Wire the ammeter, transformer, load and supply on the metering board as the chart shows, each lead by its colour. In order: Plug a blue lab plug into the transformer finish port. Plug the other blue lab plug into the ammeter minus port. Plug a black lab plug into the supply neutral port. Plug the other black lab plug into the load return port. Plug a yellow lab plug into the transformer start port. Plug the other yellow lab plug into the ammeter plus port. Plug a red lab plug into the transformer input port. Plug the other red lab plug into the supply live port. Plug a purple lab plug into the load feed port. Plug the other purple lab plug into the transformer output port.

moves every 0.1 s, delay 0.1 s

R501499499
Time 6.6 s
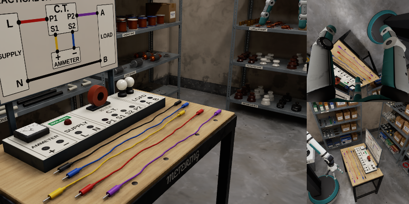C521 R600527485500600500436500423158t500410647i585472647m553573647r447573647l415472647e608398408

B503500500
B510499500
R499500500 B519498500
B528496500
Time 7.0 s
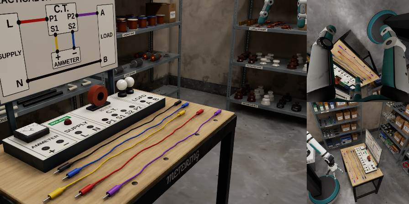C521 R599526486500600500436500423158t500410647i585472647m553573647r447573647l415472647e607398409

B535495500
B541495500
B546495500
B548495501
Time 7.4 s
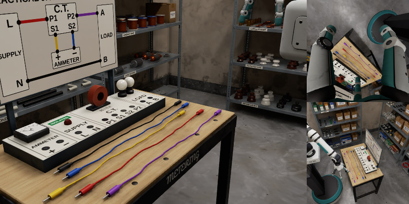C521 R587527499500600500436500423158t500410647i585472647m553573647r447573647l415472647e597398420

B548495501
B547494500
B543494500
B538496500
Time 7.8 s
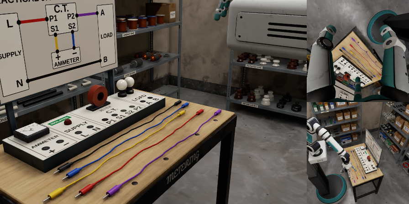C521 R572527515500600500436500423158t500410647i585472647m553573647r447573647l415472647e582398436

B531497500
B523497500
B514498500
hold
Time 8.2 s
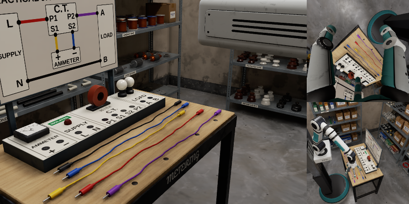C521 R563527524500600500436500423158t500410647i585472647m553573647r447573647l415472647e572398446

hold
hold
hold
hold
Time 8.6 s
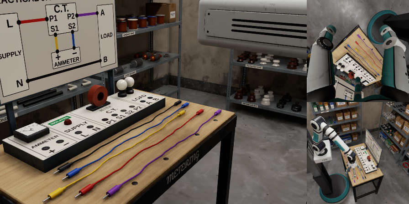C521 R563526524500600500436500423158t500410647i585472647m553573647r447573647l415472647e571398447

hold
hold
hold
hold
R501503499e500504500
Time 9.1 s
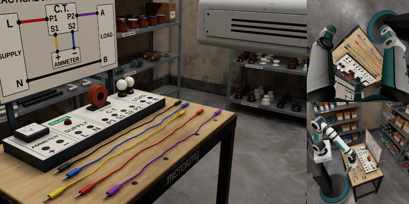C521 R563527524500600500436500423158t500410647i585472647m553573647r447573647l415472647e571398447

R500510499e500511500
R500516499e500517500
R500521500e500520501
R501526500e500522504
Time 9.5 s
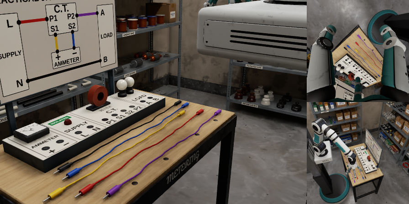C521 R563532524500600500436500423158t500410647i585472647m553573647r447573647l415472647e571402447

R501524499e500521502
R501519499e500520500
R500518499e500519499
R500518499e500520500
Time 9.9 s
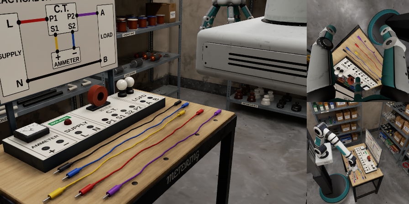C521 R563543524500600500436500423158t500410647i585472647m553573647r447573647l415472647e571412449

R500519499e500520499
R501519499e500520500
R501518499e500519500
R500518499e500519500
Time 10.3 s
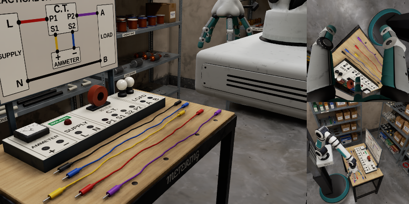C521 R563552524500600500436500423158t500410647i585472647m553573647r447573647l415472647e571421448

R500518499e500519499
R501518499e500520499
R501514500e500519497
R500508500e500514496
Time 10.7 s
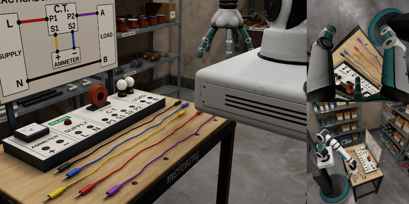C521 R563560524500600500436500423158t500410647i585472647m553573647r447573647l415472647e571429448

hold
hold
R501500499
hold
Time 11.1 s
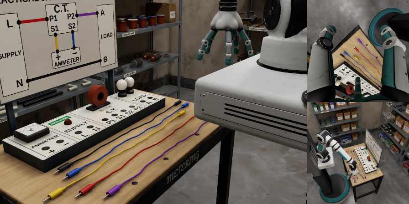C521 R563561524500600500436500423158t500410647i585472647m553573647r447573647l415472647e571433447

hold
R497503501t500503500i497501500m498498500r502498500l503501500
R493506503t500506500i494502500m496495500r504495500l506502500
R488510506500499500500t500509500i492503500m495493500r505493500l508503500
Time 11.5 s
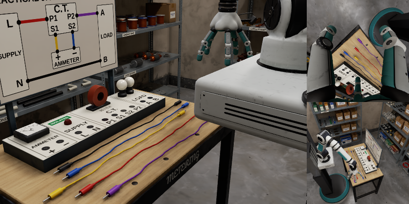C521 R562562525500600500436500423158t500412647i583473647m552571647r448571647l417473647e571433448

R485513507501498500500t500510500i491503500m494492500r506492500l509503500
R484514507501497499500t500509500i490503500m494492500r506492500l510503500
R484513507501497499500t500507500i490503500m494492500r506492500l510503500
R484513508502497499500t500505500i490503500m494491500r506491500l510503500
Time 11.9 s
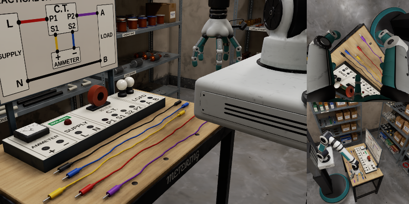C521 R555568528501600500438501421135t500424647i572477647m544561647r456561647l428477647e568436453

R484514507502497500500t500505500i490503500m494491500r506491500l510503500
R484514507501497500500t500506500i490504500m494491500r506491500l510504500
R484513507501497500500t500507500i490504500m494491500r506491500l510504500
R485513507501497500500t500508500i489504500m493491500r507491500l511504500
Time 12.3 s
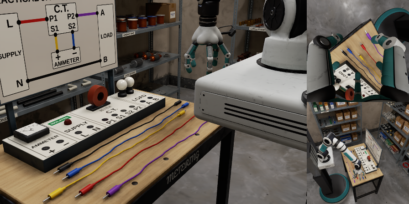C521 R548575532502600502442503419113t500432647i559481647m537550647r463550647l441481647e564440459

R485514507502497499500t500509500i489503500m493491500r507491500l511503500
R485515507502497499500t500509500i489503500m493491500r507491500l511503500
R485515506501497500500t500509500i489503500m493491500r507491500l511503500
R486515507501497500500t500508500i489504500m493490500r507490500l511504500
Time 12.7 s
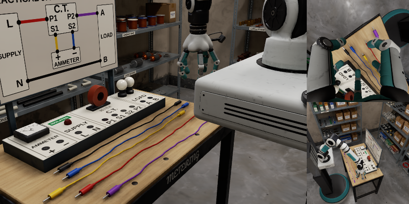C521 R540582535503600504447505416085t500444647i545485647m528538647r472538647l455485647e558445466

R488516506502498500500t500509500i489504500m493490500r507490500l511504500
R488517505502498500500t500510500i489504500m493491500r507491500l511504500
R489518504501498500500t500511500i494502500m497495500r503495500l506502500
R491519504501498500500t500511499i496501499m497497499r503497499l504501499
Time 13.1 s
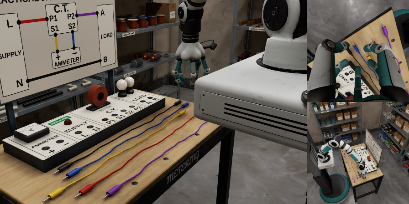C521 R535589538503600506449507414062t500454647i534489647m521529647r479529647l466489647e555449470

R493520503t500511499
R496518502t500506500
R498516501t500504500i499500500m500499500r500499500l501500500
R500512500t500502499i495502499m497495499r503495499l505502499
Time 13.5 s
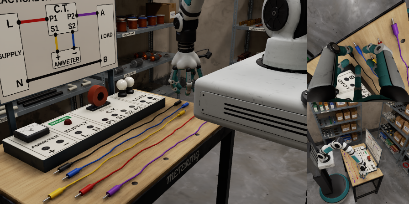C521 R532599539503600506450507414051t500466647i531490646m519527646r481527646l469490646e552456476

R500508499t500501500i499500500m500499500r500499500l501500500
R500503499t500503499i498501499m499498499r501498499l503501499
Rt500500501i502499501m501502501r499502501l498499501
hold
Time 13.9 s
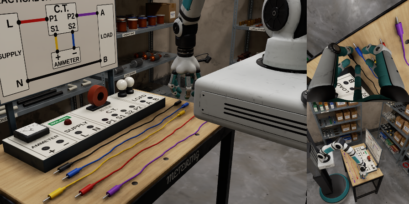C521 R532601539503600506450507414046t500468646i529491646m518524646r482524646l471491646e551458477

hold
Ri501500500m501501500r499501500l499500500
hold
R501499499
hold
R501499499
hold
R501499499
hold
R500501498500501500500
R498505496500504500500
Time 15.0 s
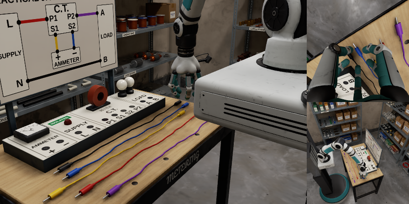C521 R532601539503600507450507414050t500467647i531490647m519527647r481527647l469490647e551458477

R497508495500505499500
R497509495500506499500
R497510496500505500500
R499513497
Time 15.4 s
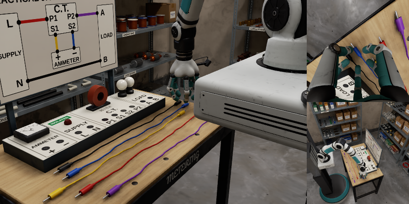C521 R531605538505600506444508417050t500467647i531490647m519527647r481527647l469490647e550460478

R501514499
R501511500
R501508499
R500505499
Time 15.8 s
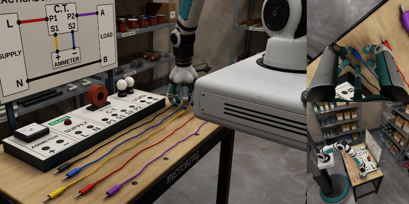C521 R530610537505600506443508418050t500467647i531490647m519527647r481527647l469490646e548463480

R500503499
Rt500501499
hold
Rt500505500i497501500m498497500r502497500l503501500
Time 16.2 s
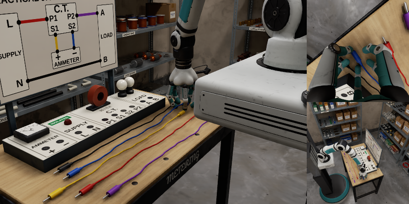C521 R530612537505600506443508418050t500466647i531490647m519526646r481526646l470490646e548464481

Ri495501500m497497500l504501500
Rt500505500m497497500r503497500l504501500
Rt500506499i495502500m497496500r503496500l504501500
Rt500501499i495502500l504501500
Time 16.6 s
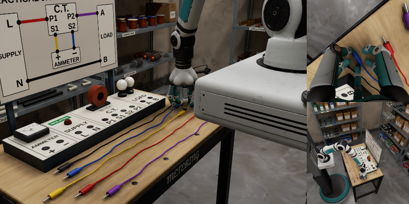C521 R530612538505600507443508418044t500469647i527491647m517524646r483524646l473491646e548464481

Ri495502500m497496500r503496500l504502500
Rt500499500i495502500m497496500r503496500l504502500
R501501498i495502500m497496500r503496500l504502500
Ri495502500m497496500r503496500l505501500
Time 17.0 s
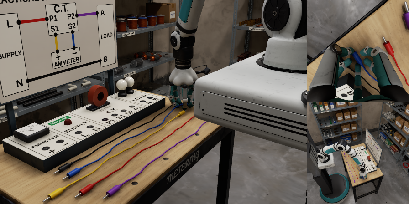C521 R530612537505600506443508418036t500470646i522493647m514519647r486519647l477493647e548464481

Rt500499500i495502500m497496500r503496500l505501500
Ri495501500m497496500r503496500l505501500
Ri494501500m497495500r503496500l505502500
Ri494502500m500500499r500500499l505502500
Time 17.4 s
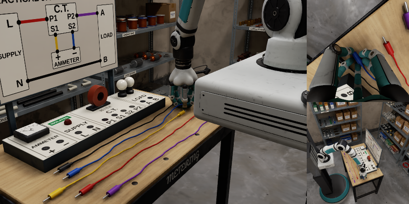C521 R530612537505600506443508418029t500469646i515495647m511515647r489515647l483494647e548464481

Ri494502499m500501499r500501499l505502499
R501499499i499501499l505502499
R501494499i496501498m499498499r502499499l502500499
R500485499t500503499i492502495m496494497r504494497l506502496
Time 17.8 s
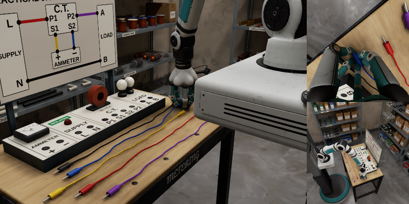C521 R530612537505600506443508418030t500469646i513496648m511516647r488516647l486496647e548464481

R500476499t500504499i491502496r504494497
R501478499t500503499i493502496l505501497
R501489500t500501500i494502497m498497499r503497499
hold
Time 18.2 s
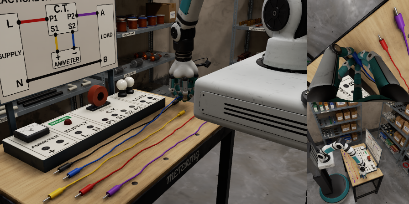C521 R530604537505600506443508418026t500470646i512496647m510514646r489514646l487496646e549459477

hold
Rt500502499l505501498
hold
R500498498t500503499i492502496m496496497r504496497l507502497
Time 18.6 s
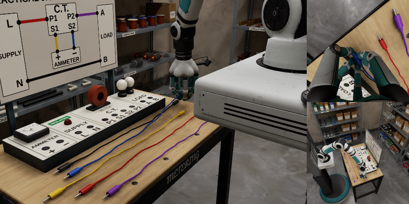C521 R530604537505600506443508418026t500470646i512496647m510513646r490513646l487496646e550459477

R495492491t500508497i485505491m492490493r509490493l514504492
R488484482499499501500t500514494i478507485m488484488r513484487l521506486
R479476473496495502500t500513494i476507484m488484488r512484487l522506485
R470472468493490504500i476508483m490486489r510486488l522507484
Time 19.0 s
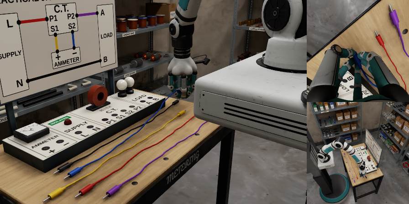C521 R527599532504600505444506417009t500479642i509497646m505507642r495507642l489497645e548453471

R463475468489486506500i479508484r508488490l521505485
R458480471486482507500t500509495i476509481m491487488r510486488l524506482
R453486476485481507500t500511493i473510478m489485485r512484485l527506479
R450491479484481506500t500512493i472510477m488484484r513483484l528506478
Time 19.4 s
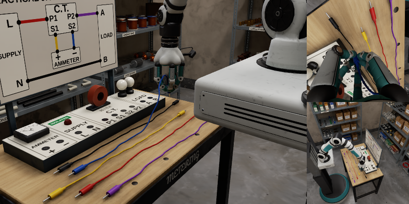C521 R512590519497600491461491408009t500479642i509497646m505506642r494507642l489498645e546450466

R447494481483480505500
R447495483483481504500t500511494
R453497484488487503500
R461500486493493502500
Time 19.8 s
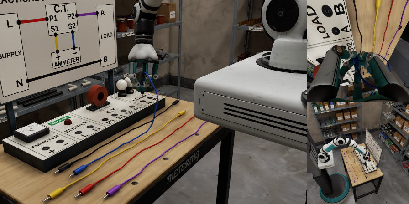C521 R489586510498594466490466406008t500480642i509497646m505506641r494506642l489498645e535459469

R472503489497497501500t500512494i470510476m487483485r514482484l529508478
R483506493
R492504497
Rt500513493m487482483r514482483l530508477
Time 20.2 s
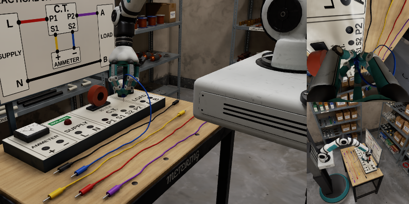C521 R476588504499592460497460408008t500480642i509497646m505506642r495506642l489498645e527465469

hold
hold
hold
hold
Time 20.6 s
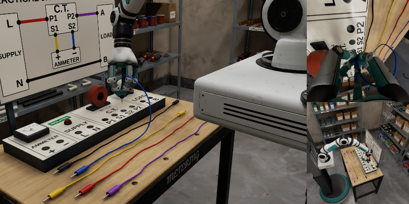C521 R475588504499592460497460408008t500480642i509497646m505506642r495506642l489498646e527466469

hold
hold
hold
hold
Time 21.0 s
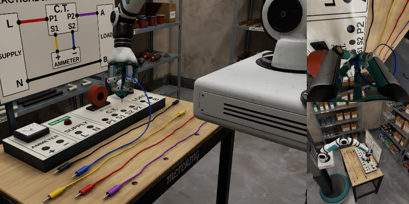C521 R475588504499592460497460408008t500480642i509497646m505506642r495506642l489498646e527466469

R503503501500500499500
R504507503
R505510505501500498500
R505511505502500498500
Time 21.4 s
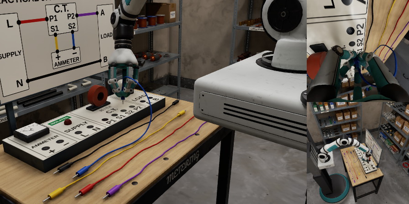C521 R476590505500592460496460408008t500480642i509497646m505506642r495506642l489498646e527467470

R502509500
R499507495
R498506493
R498505494
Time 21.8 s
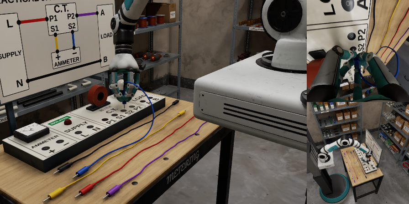C521 R476594505501592462496462408008t500480642i509497646m505506642r495506642l489498646e525469471

R499505497
R500504499
R501502499
R501501499
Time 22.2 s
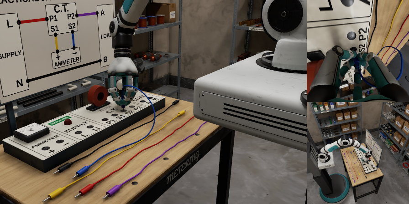C521 R476597504502592462496462408008t500480642i509497646m505506642r495506642l489498646e524470471

hold
hold
R501504500
R501508500
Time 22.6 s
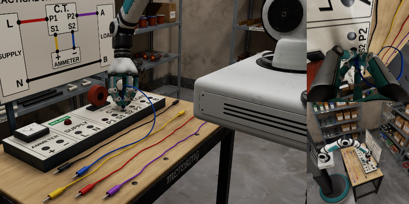C521 R476598504501593462496462408008t500480642i509497646m505506642r495506642l489498646e524471471

R501510500
R502510500
R502510499i469510475m486481483r514481482l531507476
R501509499
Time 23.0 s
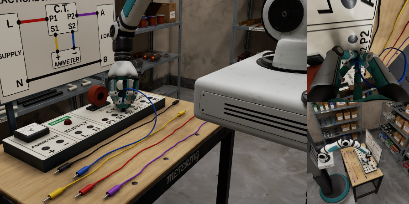C521 R476600505501592462496462408007t500481642i509498646m505506642r495507643l489499645e524472472

R501508499
hold
hold
R501503499
R501499499
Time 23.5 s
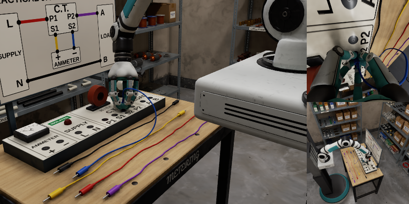C521 R476600505501593462496462408007t500482641i509498646m505507642r495507643l489499645e523473472

R501497499
R501497499
R501497499
R501497500
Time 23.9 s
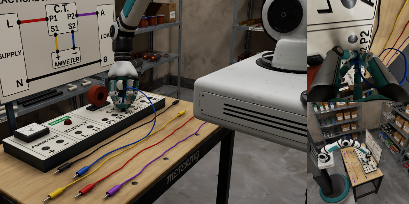C521 R476600504502592462495462408007t500481642i509497646m504506642r494506643l489498646e524472472

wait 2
R501501500
R501504500t500513492r515481482l531508476
Rt500508496i479507483m492489489r509488489l522505484
Rt500499501i500500495m503504499r499503499l502498495
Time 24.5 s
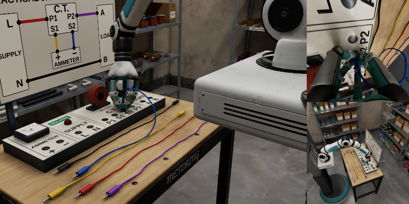C521 R476600504501592462496462408007t500481642i509498646m504506643r494507643l488499646e524472472

Rt500492504i515495500m511514504r491514503l487493500
Rt500491504i517494501m511515504r490514504l485492501
Rt500492504i514495502m508511504l485492502
Rl493497502
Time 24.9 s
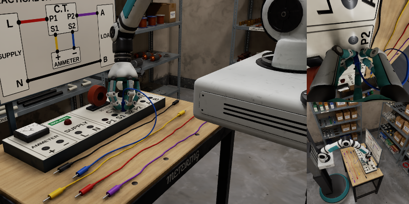C521 R476601505501592462496462408030t500477644i522493646m514519646r487519646l477493646e524473472

Rt500492504l499500501
Rt500492504
R501499501t500491504
R502498503t500490504
Rt500490503
